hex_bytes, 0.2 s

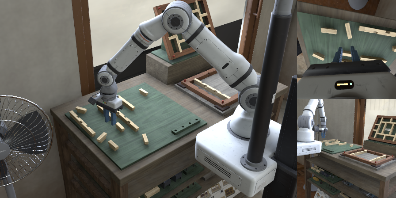R -153 899 1211, 1 100 0, -80 1 60, 26. Camera 996, 1 54 84, 100 -1 0

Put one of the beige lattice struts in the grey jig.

99186C8768027FC6D1C2B
